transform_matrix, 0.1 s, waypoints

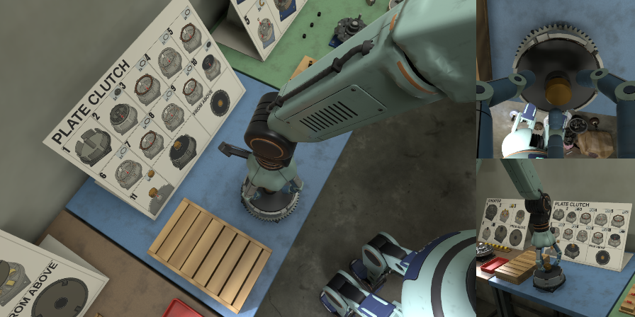R 377 162 89, 1 0 -100, 0 -100 0, 52, tips 0 -34 147, 29 17 147, -30 17 146. Base. Camera 219 334 747, 34 -22 -91, -64 -77 -6
matrix: 1.000 0.004 0.007 0.377 0.004 -1.000 -0.004 0.162 0.007 0.004 -1.000 0.089; gripper: 0.052; thumb: 0.000 -0.034 0.147; index: 0.029 0.017 0.147; middle: -0.030 0.017 0.146
base: 0.000 0.000 0.000

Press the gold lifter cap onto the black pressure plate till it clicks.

matrix: 1.000 0.010 -0.002 0.377 0.010 -1.000 0.001 0.162 -0.002 -0.001 -1.000 0.097; gripper: 0.074; thumb: 0.000 -0.046 0.147; index: 0.040 0.023 0.147; middle: -0.041 0.023 0.146
